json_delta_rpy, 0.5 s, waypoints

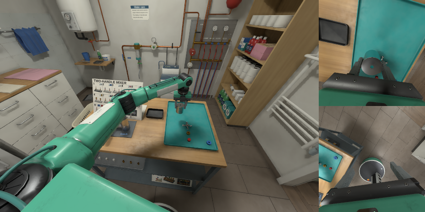R 420 -423 1141, 0 0 -100, -57 -82 0, 110. L 730 87 967, -1 0 -100, 27 -96 0, 54. Base. Camera 135 27 1468, 71 26 -65, 35 -94 0

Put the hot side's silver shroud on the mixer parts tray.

{"right": {"position": {"x": -0.1, "y": 0.0, "z": 0.0}}, "left": {"position": {"x": 30.8, "y": -57.0, "z": -60.6}, "rotation": {"roll": -0.1, "pitch": -0.5, "yaw": 0.0}, "grip": 0.44}, "base": {"forward": -0.1, "left": 0.0, "turn_left": 0.0}}
